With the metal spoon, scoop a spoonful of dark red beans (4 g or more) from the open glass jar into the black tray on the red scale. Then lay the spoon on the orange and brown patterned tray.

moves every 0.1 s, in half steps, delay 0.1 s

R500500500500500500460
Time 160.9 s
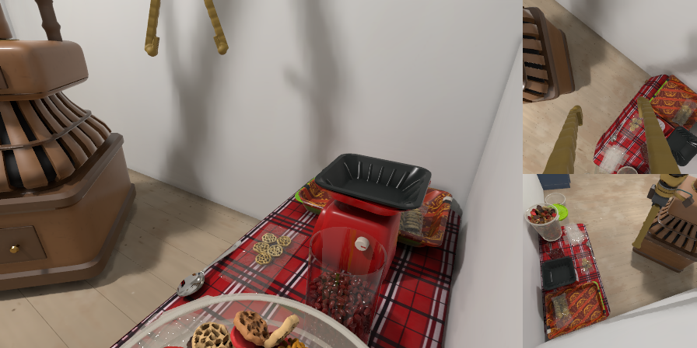C525 R455511439500600500599500517140

R500502497501496501460
R501508492503492503460
R504518483504484504500
R506530473507476507460
R507542462509466510460
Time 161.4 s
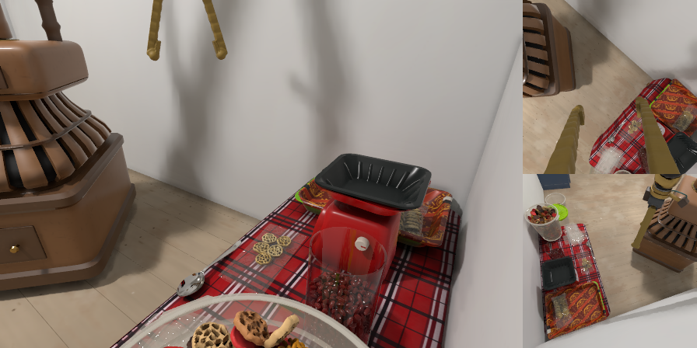C525 R456515435496600503596503528123

R509550452510456515460
R509558447512448516460
R511562443513444518460
R511564440513444518460
R512566438513444518460
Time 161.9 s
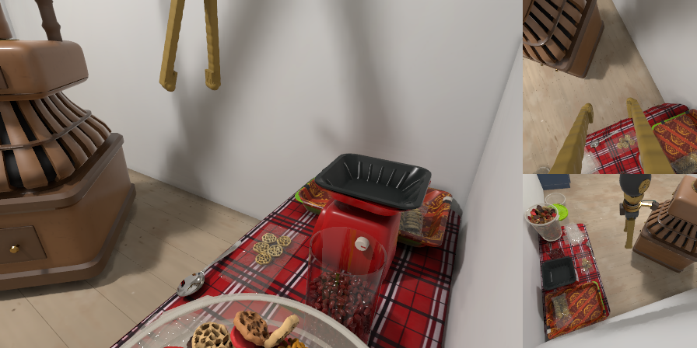C525 R459530421478597509571510569078

R512566438512444516460
R514564437512442516461
R515564436512442516500
R514566437512444516500
R515566439509444519500
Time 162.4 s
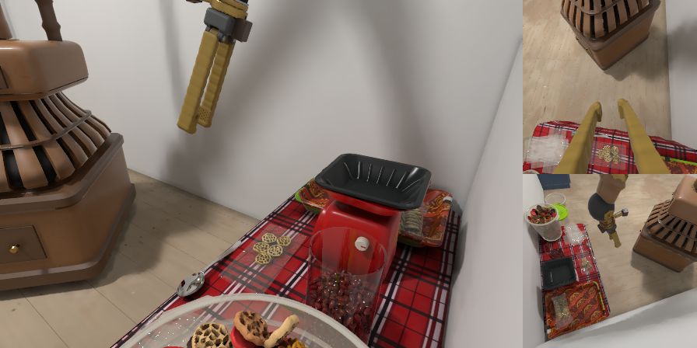C525 R462546406460592506530506595038

R518564439504442520500
R518564442500442521500
R518564442497444521500
R518564442490444522500
R519562440485444522500
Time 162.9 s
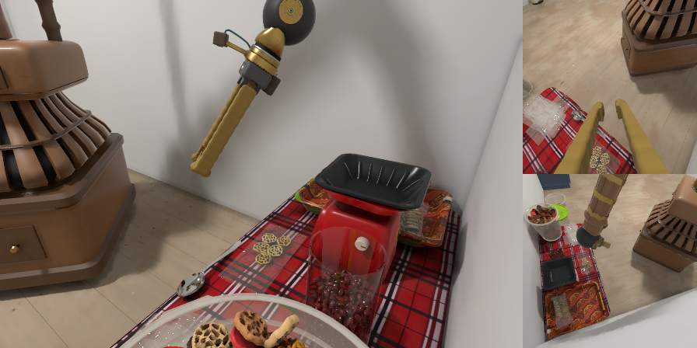C525 R467565388443580482474503596030

R519560443483442523500
R519562443482442522500
R520560447482444522500
R520556447483446520500
R520550456485452516500
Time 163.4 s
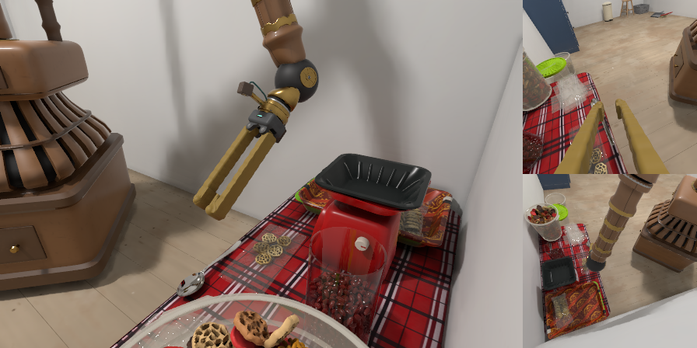C525 R471580374444565448434503575030

R515542465488460513500
R510530475490470509500
R508518485493478507500
R505510493496486504500
hold
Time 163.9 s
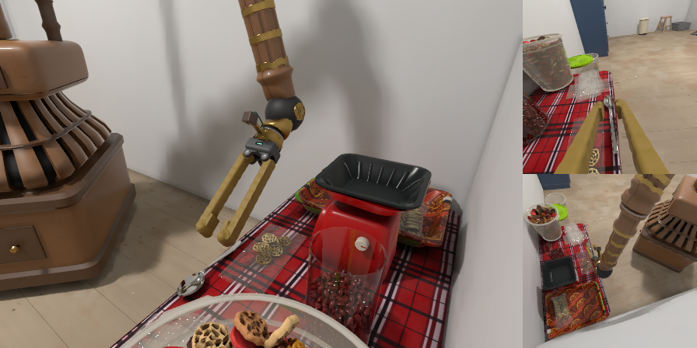C525 R475589366455554429415499553030

hold
R500500500
hold
hold
R500498500
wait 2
R500500500500500500485
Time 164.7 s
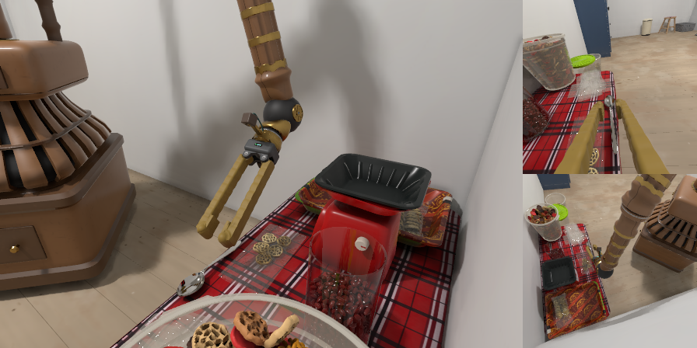C525 R475589366456554429415500552030

R497504497
R496512493
R494522487
R491532484
R490536485
R491534487
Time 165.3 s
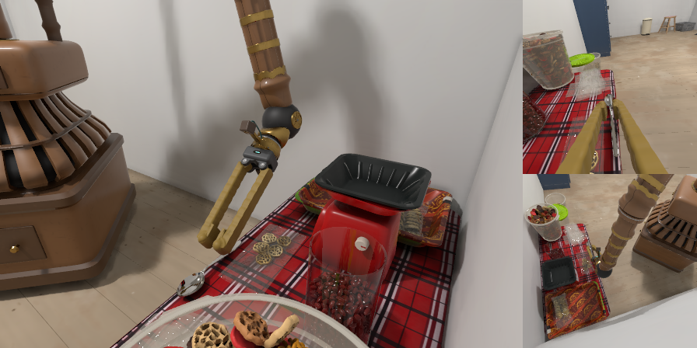C525 R473595363456554429415499553015

R495528491
R498522494
R500514497
R500508500
hold
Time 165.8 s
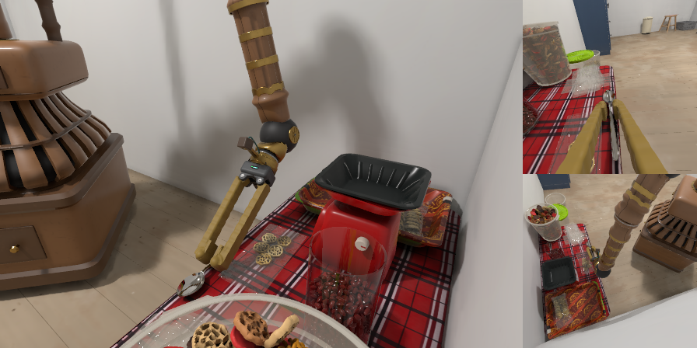C525 R472601362456554429415499552015

hold
R500500500500500500485
hold
hold
hold
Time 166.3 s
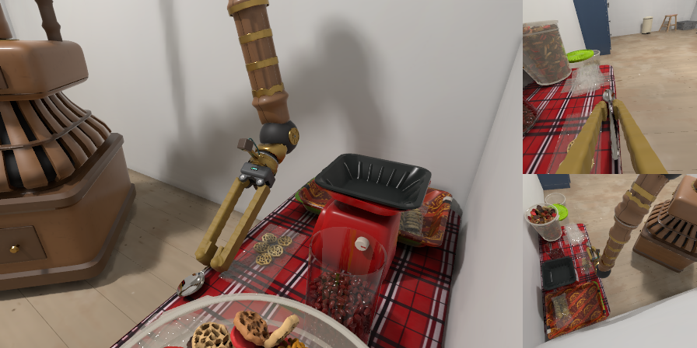C525 R472601362456554429415500552011

hold
hold
hold
hold
hold
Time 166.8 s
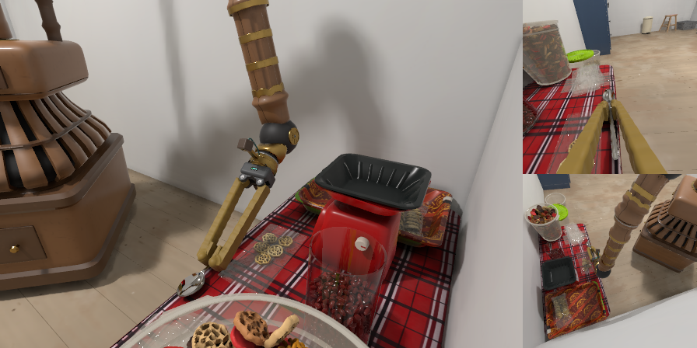C525 R472601362456554429415500552005

hold
hold
R500492500
R500486500
R503474500501498499500
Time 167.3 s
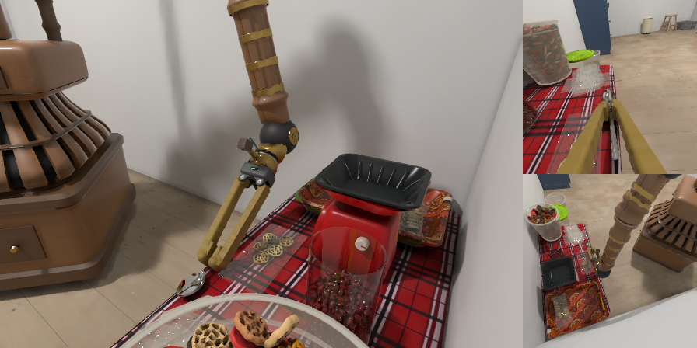C525 R472601362456554428415500552005

R507464499504496499500
R516452497507494499500
R520442496513492499500
R532432493517486498500
R537428491520482498500
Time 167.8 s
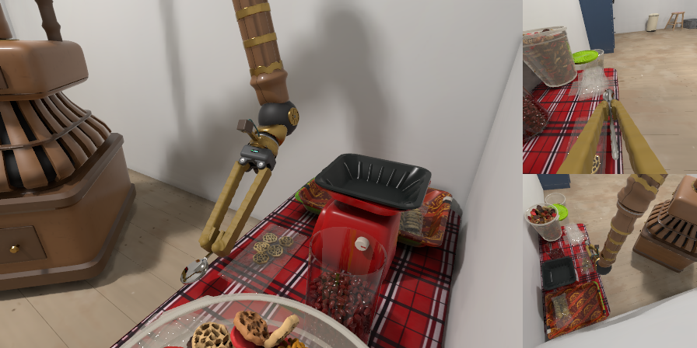C525 R476589361461560430412497547005

R545426487524480497500
R549426486527478497500
R552426483530476498500
R549426480529476496500
R551426479529476496500
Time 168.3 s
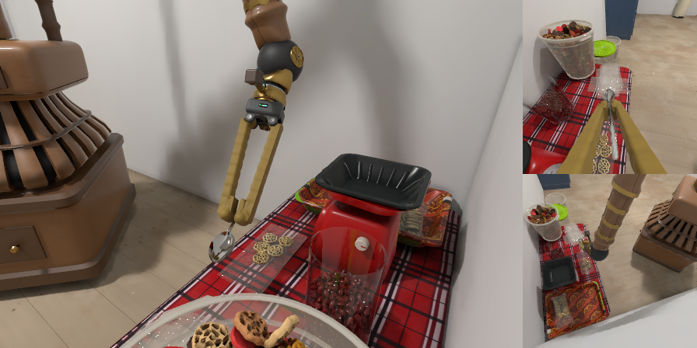C525 R488570357476576439404490526005

R551426479527476497500
R551428476529476496500
R550430475529476496500
R550438472529476496500
R550444472529474496500
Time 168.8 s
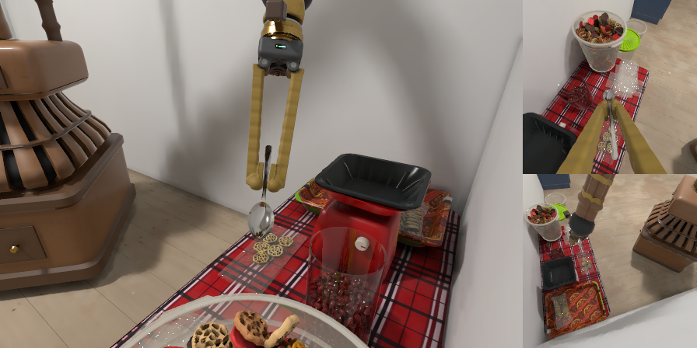C525 R501552352489588454401489504005

R551454471527474495500
R549464468526476496500
R550472469526478496500
R549478470526478496500
R541486474523480496500
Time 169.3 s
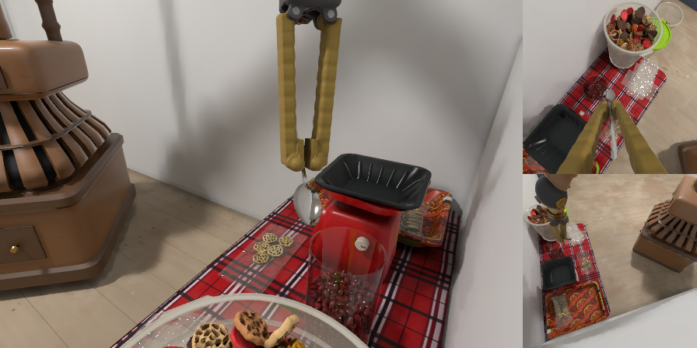C525 R516540343499598478403494478005

R533490476517484495500
R524494484511488498500
R515494490507492499500
R509498495504496499500
hold
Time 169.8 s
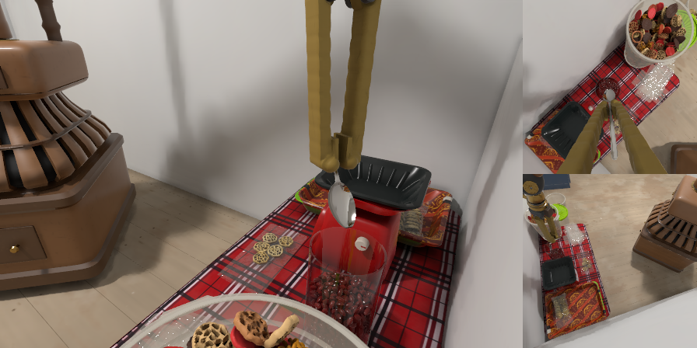C525 R522538339502600490406499467005

hold
R499498501499500499500
hold
hold
R500500500
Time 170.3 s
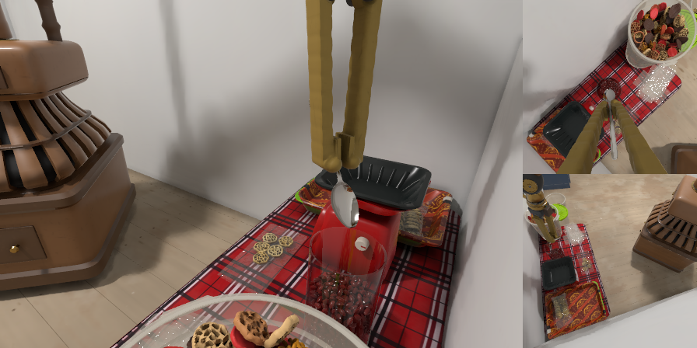C525 R523538339504600491406500466005

hold
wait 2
R500508497504500502500
R500520494507500502500
R502538493511500504500
R504548489515500505500
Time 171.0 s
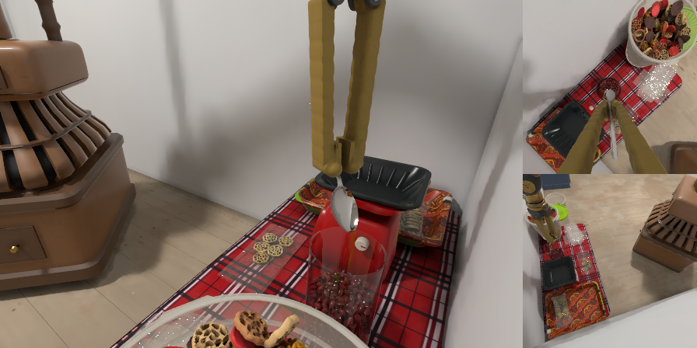C525 R523541338502600494406500466005

R504558486518500505500
R504562486518500505500
R504562489518500505500
R505560488518500505500
R505554488514500504500
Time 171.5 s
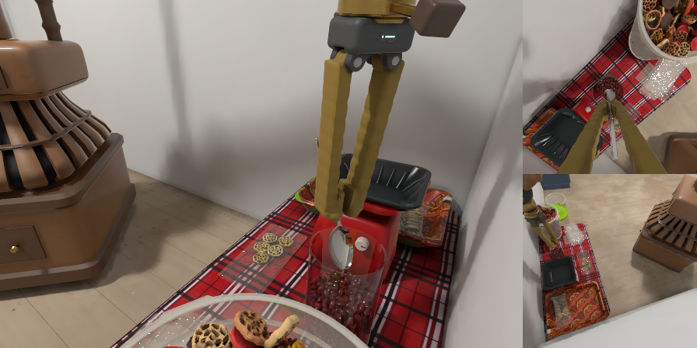C525 R524555335496600509406499466005

R503548492510500502500
R502538493
R502534493
R503530495
R502528493499500499500
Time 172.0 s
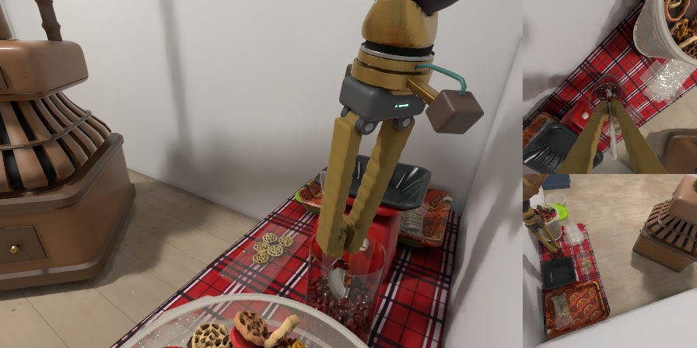C525 R525568333494598517406500466005

R504526489495500497500
R505524488490500495500
R505516488485500495500
R505508488481500493500
R504502489476500491500
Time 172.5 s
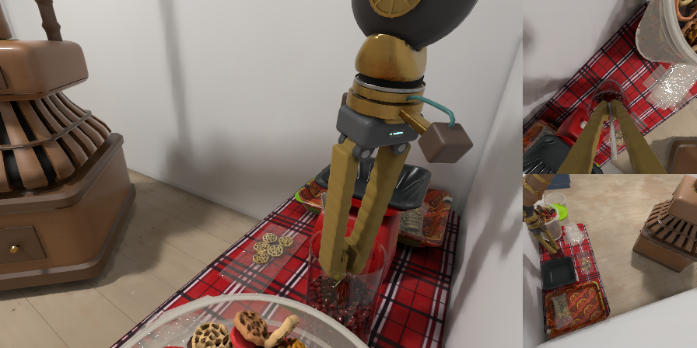C525 R526575330497600509406500466005

R502496493474500491500
R502490496472500493500
R500488497472500493500
R499484501471500491500
R498482504472500490500
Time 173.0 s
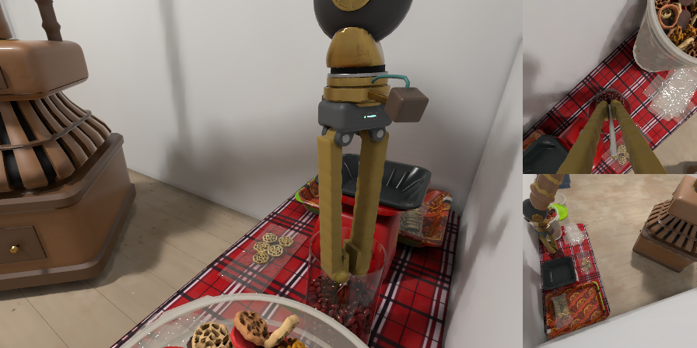C525 R526573328505599486406500466005

R498480507474500491500
R497480508475500493500
R497478508475500493500
R495482507478500493500
R498482507481498493500
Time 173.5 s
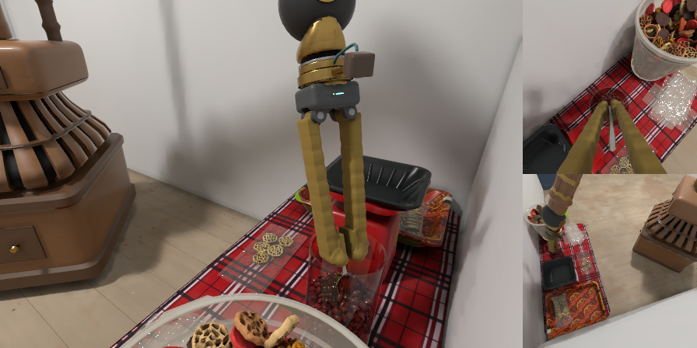C525 R526568330514592464406500466005

R498482507482498495500
R495484507482498495500
R495484507481496493500
R497484508479496492500
R497484508479496492500
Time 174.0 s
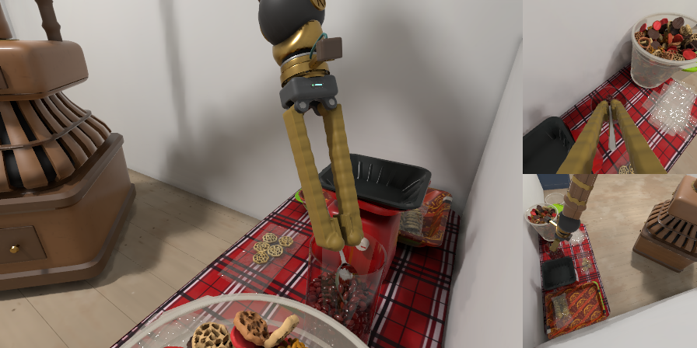C525 R525564332520584450407500463005

R495484510476496491500
R495484510475496490500
R496486511474494489500
R495488510472494487500
R495492510472494487500
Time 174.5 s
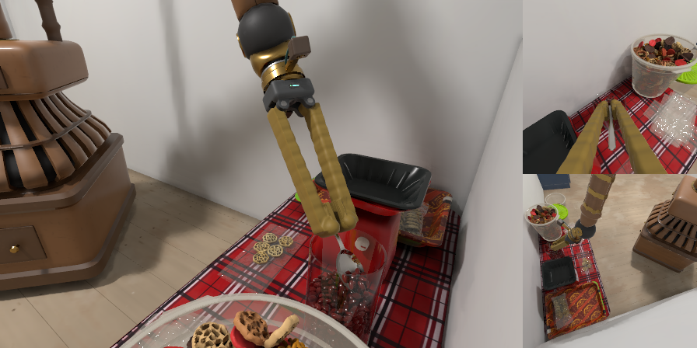C525 R524561334529571436409500459005

R494496511474496489500
R492498512474496489500
R491500514474494489500
R491502514475494487500
R488508513475496487500
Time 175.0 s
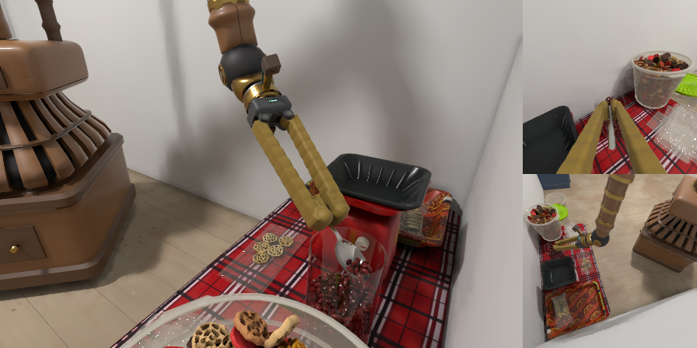C525 R522560338540549423411500454005

R491508511474496486500
R491510511474498486500
R492510509474498486500
R493510507472498487500
R494508505472498487500
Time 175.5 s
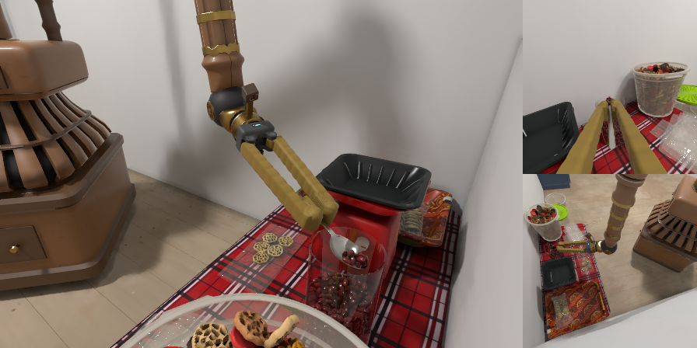C525 R520562341548527416413501451005

R494502505474500486500
R496492504478500487500
R496482504485500492500
R496470501
R496460501500502500500
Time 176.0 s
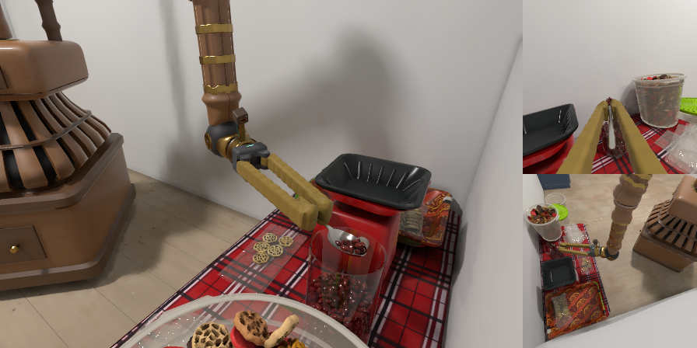C525 R519560343550507414413500450005

R497454503504502502500
R500456503505500503500
R499468501
R499480499
R500492500
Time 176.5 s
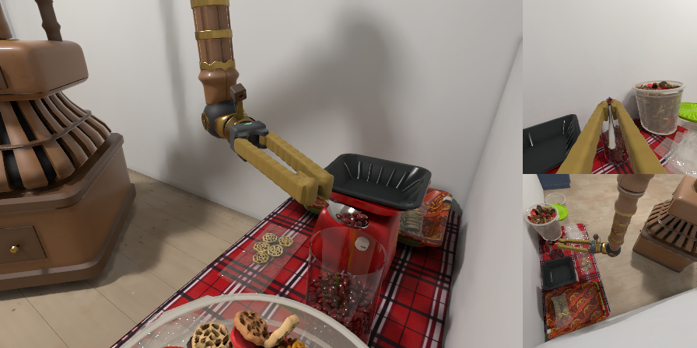C525 R518551343550510414413500450005

hold
hold
hold
R502500506501502501500
R508498515
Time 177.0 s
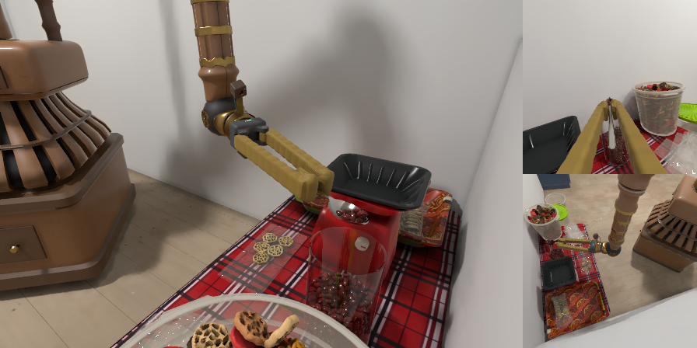C525 R518550343550510414413500450005

R515498526501504501500
R523496535500504500500
R531496550500506500500
R536496559503508500500
R539496565504508502500
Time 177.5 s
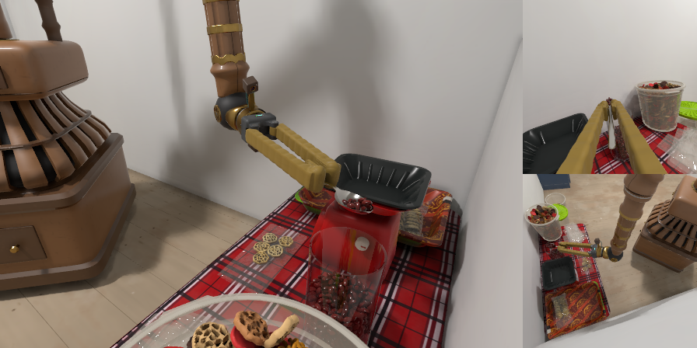C525 R524549353546511412411500454005

R541496565504508502500
R541496568501508501500
R541496568501506501500
R541496568503506500500
R541496565503506500500
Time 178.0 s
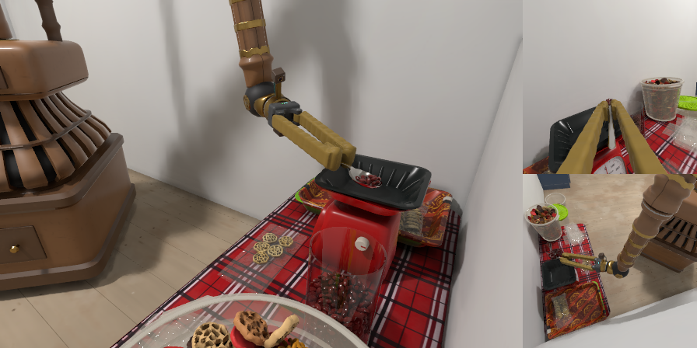C525 R534549369540513409408500460005

R539496562504506502500
R532498554508506503500
R526498544512504505500
R521500535518502505500
R511500522524502509500
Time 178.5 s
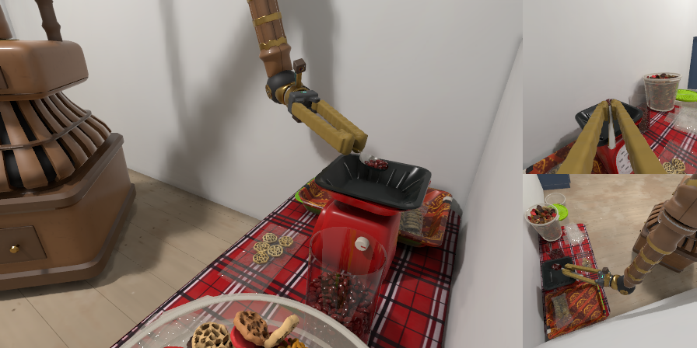C525 R543548384534519408406500465005

R504502510529502512500
R500502503532500512500
R500502500533500511500
R501500499533500511500
R500500497533500513500
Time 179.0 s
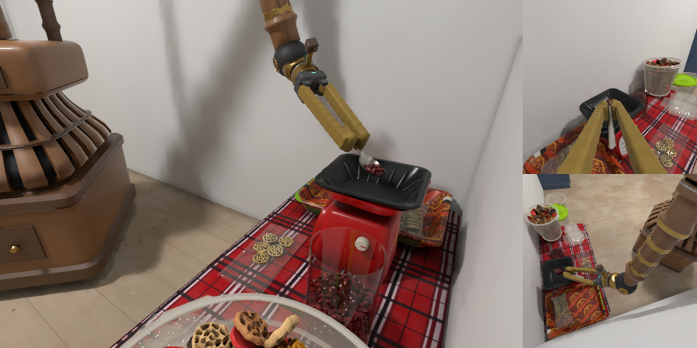C525 R545549387530546417406500466005

R500496494536500514500
R502492490536500514500
R504490489536500514500
R505486488536500514500
R505486488536500511500
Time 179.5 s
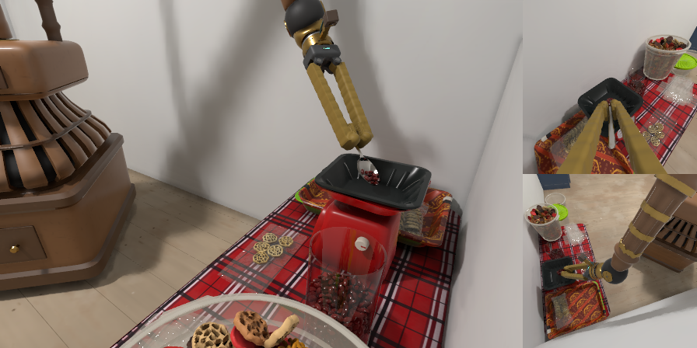C525 R545548385523572435406499466005

R505488485536500511500
R505490485533500511500
R505488485531500510500
R504490486528500510500
R502490485531500510500
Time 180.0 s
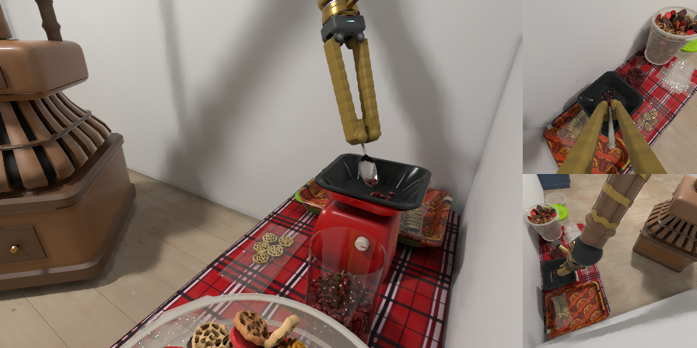C525 R547545382515589456406500466005

R504490486531500510500
R505486488531500510500
R503484492529500509500
R500478500522498507500
R497472508514498504500
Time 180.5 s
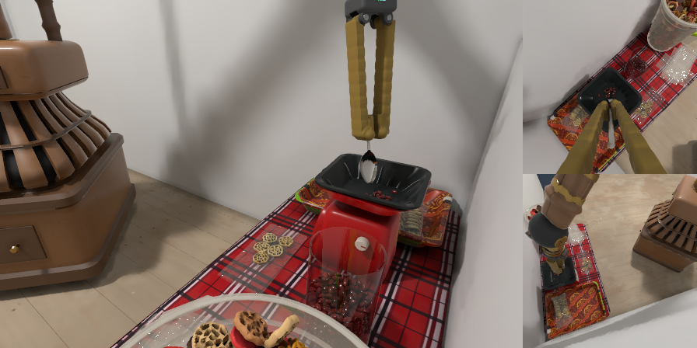C525 R548541378506598483406500466005

R492464521503500500500
R488460529494500500500
R488464532487500498500
R491468526487500498500
R492476521490502498500
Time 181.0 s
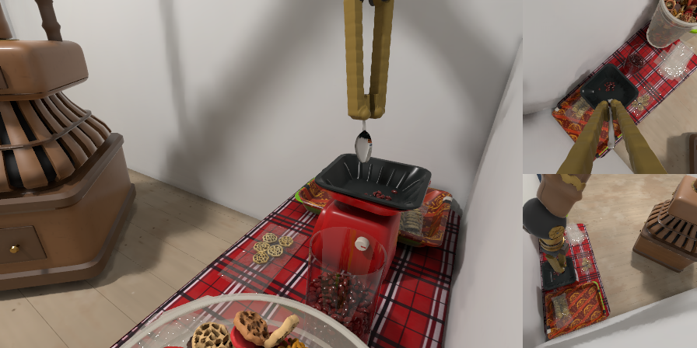C525 R546533384507598482406500466005

R494484514
R497492505497500500500
R499498501
R499500501500500500500
hold
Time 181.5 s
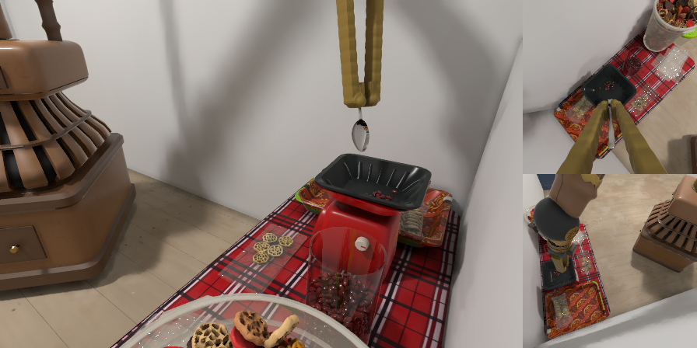C525 R545529387508597477406500466005

hold
R501502510499498499500
R503506524495494497500
R504512544489488494500
R506516564485484492500
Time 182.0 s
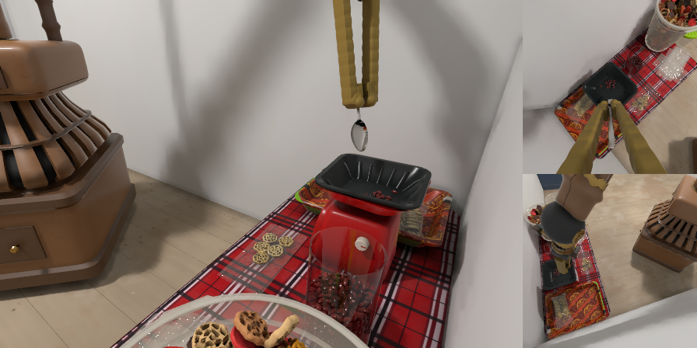C525 R545531390510596475407500463005

R507520580482480492500
R508522587482478492500
R508526581482480489500
R506530567484484491500
R505534557484486491500
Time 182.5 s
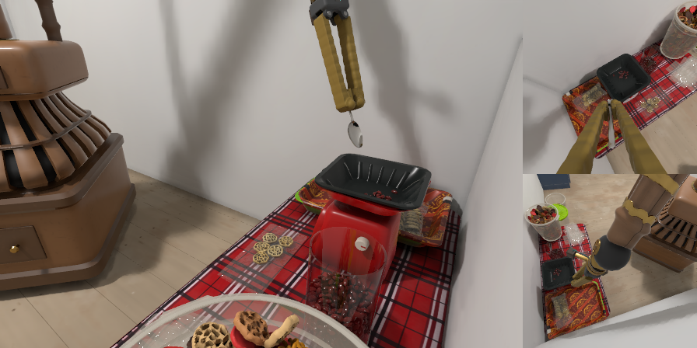C525 R547538412525589462416500446005

R506542543484488491500
R505552527484492488500
R505562514482494486500
R507574502478498485500
R509588495477500483500
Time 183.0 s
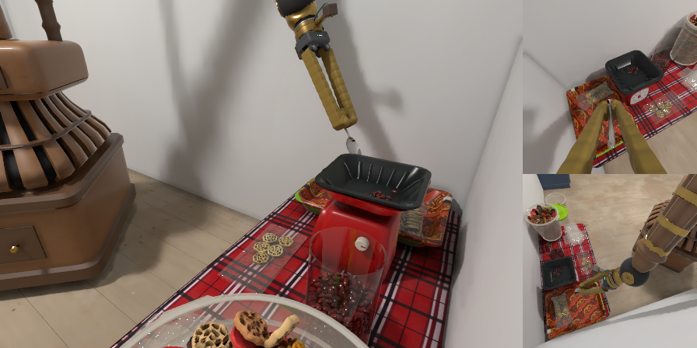C525 R548553419536579450419499441005

R508594491476500482500
R508594491476500482500
R508590491477500483500
R506584489480502483500
R505578488482502486500
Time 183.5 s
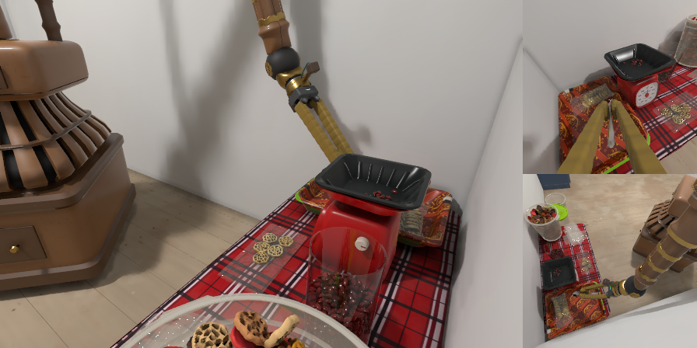C525 R551578417545562436419500442005

R505572488486504491500
R505564490492504494500
R505554493496502496500
R503546495497502497500
R502538496
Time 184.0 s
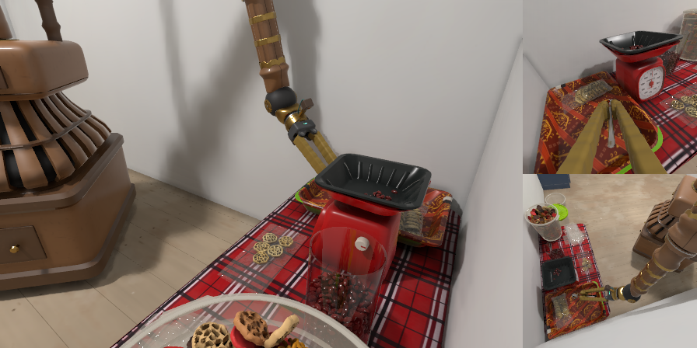C525 R552594414547555430417500444005

R499530499
R501520499
R500514500
R499510499
hold
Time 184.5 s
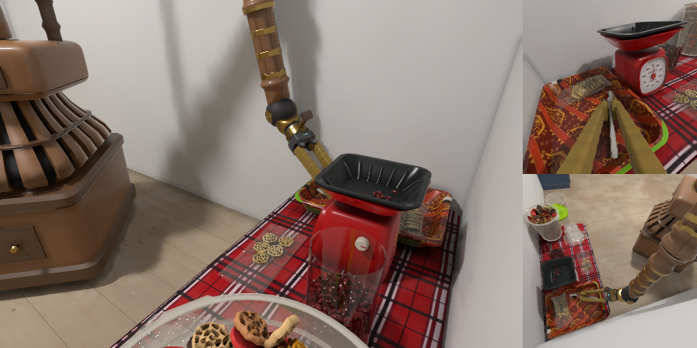C525 R552600414547554430417500445005

hold
hold
R499498501500500500520
hold
hold
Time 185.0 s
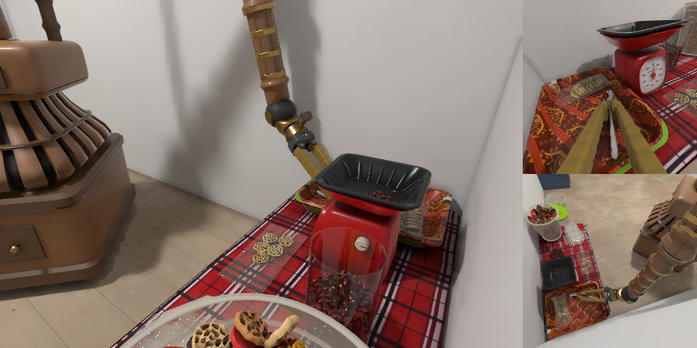C525 R552600414547554430417500444005

hold
hold
hold
hold
hold
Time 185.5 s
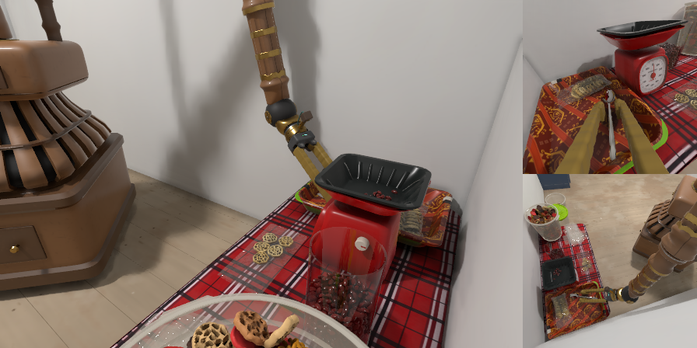C525 R552600414547554430417500445026

hold
R500496500
R499488501
R497476505
R495466510
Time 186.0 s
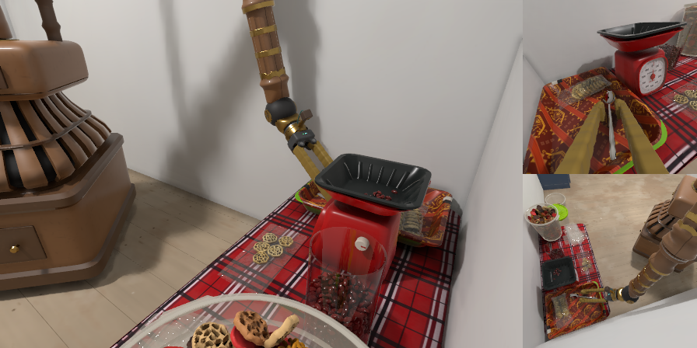C525 R552598414547554430417500444026

R489452512501500501500
R482440516501498501500
R472432520504498504500
R463428522505496506500
R457424524508494506500
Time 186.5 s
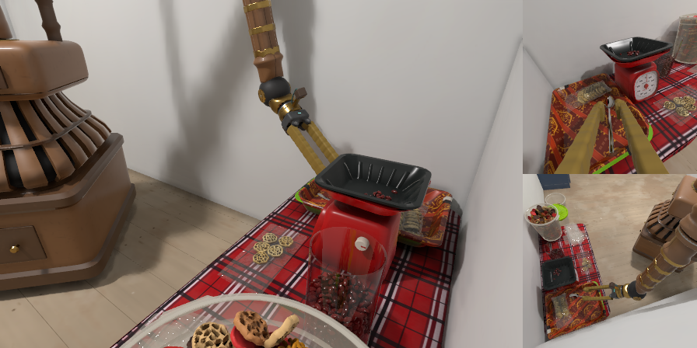C525 R547583419547556432418500443026

R449422527509494508500
R452428524509496508500
R458440522509496508500
R468454515507496507500
R480468510504498504500
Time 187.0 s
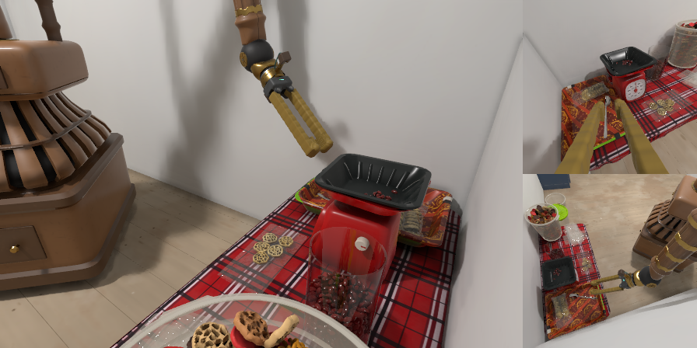C525 R534564426548564440422500437026

R490484504503500503500
hold
hold
hold
hold
hold
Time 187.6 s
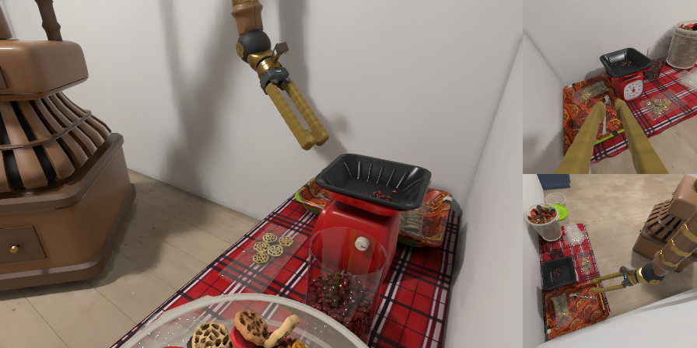C525 R533562426547566441422500437026

hold
hold
hold
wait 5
R499500501
hold
